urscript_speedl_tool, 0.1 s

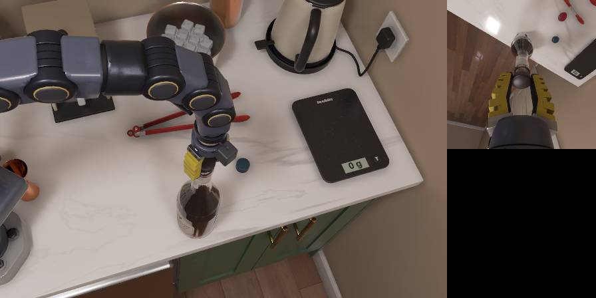R 40 704 316, -1 100 -1, 73 1 69, 29. Camera 1933, 9 90 43, 100 -10 0

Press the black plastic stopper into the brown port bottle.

speedl(in_tool([0.000, 0.000, 0.010, 0.00, 0.00, 0.00]), a=5)
rq_move(198)
